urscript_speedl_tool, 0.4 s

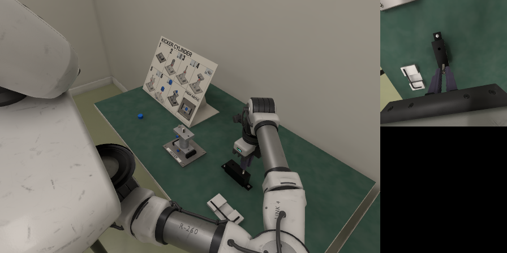R 189 575 467, 0 100 0, 78 0 62, 11. Base. Camera 669, 1 66 75, 100 -1 0

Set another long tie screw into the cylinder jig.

speedl(in_tool([0.000, 0.000, -0.012, 0.00, 0.00, 0.00]), a=5)
rq_move(255)
set_base([0.000, 0.000, 0.000])
